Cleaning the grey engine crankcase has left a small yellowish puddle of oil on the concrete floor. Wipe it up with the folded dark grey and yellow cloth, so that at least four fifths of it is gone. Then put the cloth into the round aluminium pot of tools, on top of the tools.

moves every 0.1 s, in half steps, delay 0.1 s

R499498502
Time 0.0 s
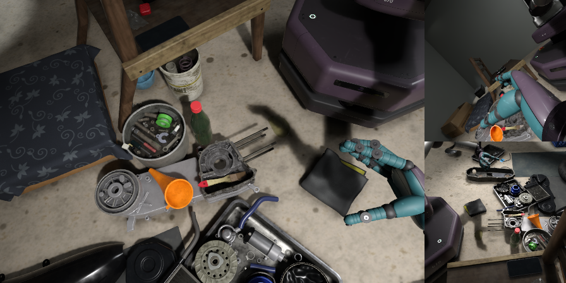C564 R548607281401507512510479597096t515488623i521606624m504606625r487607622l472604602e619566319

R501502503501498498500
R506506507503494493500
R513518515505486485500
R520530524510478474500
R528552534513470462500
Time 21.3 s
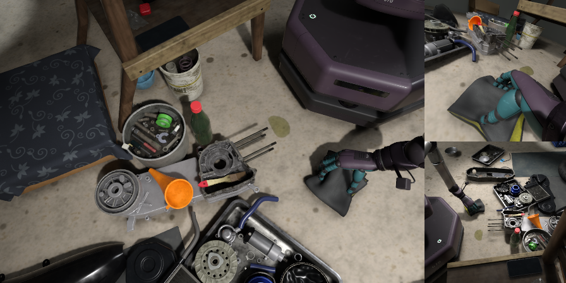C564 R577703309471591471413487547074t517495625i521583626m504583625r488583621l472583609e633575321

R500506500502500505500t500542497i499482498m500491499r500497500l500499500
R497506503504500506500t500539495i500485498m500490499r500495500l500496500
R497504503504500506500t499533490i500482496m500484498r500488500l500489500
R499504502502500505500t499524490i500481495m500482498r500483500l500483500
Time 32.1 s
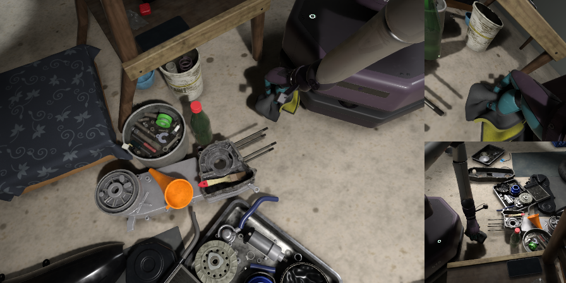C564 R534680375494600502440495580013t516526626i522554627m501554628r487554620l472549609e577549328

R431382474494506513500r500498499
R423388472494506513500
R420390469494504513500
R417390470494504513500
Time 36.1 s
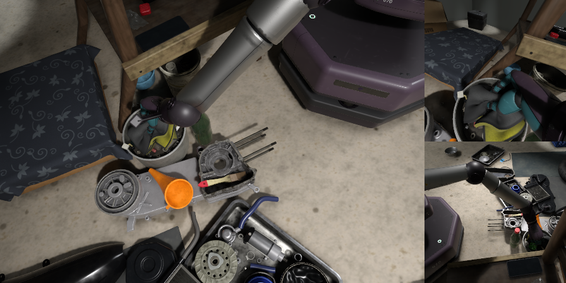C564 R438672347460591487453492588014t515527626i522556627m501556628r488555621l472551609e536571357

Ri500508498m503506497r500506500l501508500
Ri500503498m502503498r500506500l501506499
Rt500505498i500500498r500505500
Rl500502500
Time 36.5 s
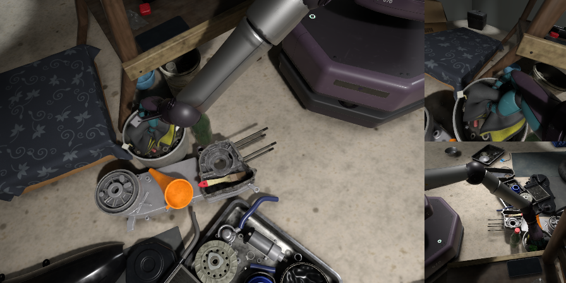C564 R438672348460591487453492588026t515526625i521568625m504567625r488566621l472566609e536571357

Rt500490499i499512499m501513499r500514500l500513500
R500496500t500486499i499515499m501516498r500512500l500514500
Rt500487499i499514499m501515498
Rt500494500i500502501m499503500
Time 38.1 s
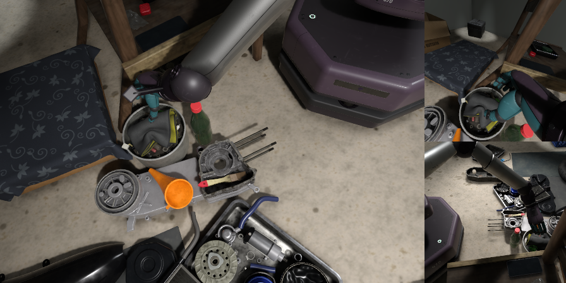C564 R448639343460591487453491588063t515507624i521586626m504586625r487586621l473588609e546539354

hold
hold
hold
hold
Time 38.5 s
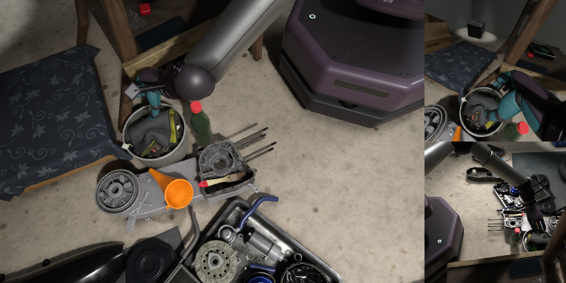C564 R448638343460591487453491588063t515508624i521586626m504586625r487586621l473589609e547539355

hold
hold
hold
hold
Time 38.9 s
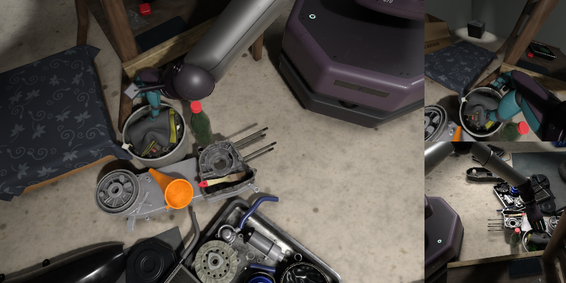C564 R448638343460591487453491588063t515508624i521586626m504586625r487586621l473589609e547539355

hold
hold
hold
hold
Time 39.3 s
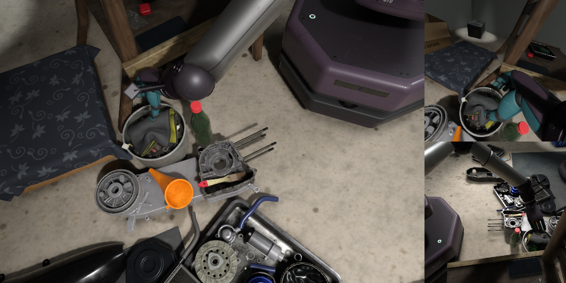C564 R448638343460591487453491588063t515508624i521586626m504586625r487586621l473589609e547539355

hold
hold
hold
hold
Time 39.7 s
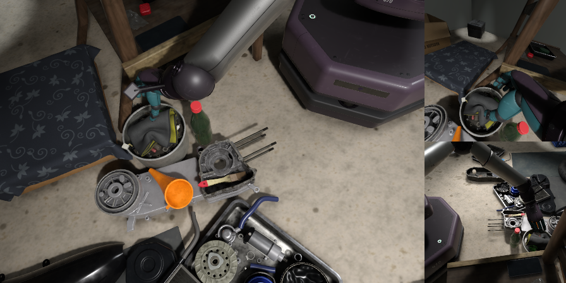C564 R448638343460591487453491588063t515508624i521586626m504586625r487586621l473589609e547539355

done
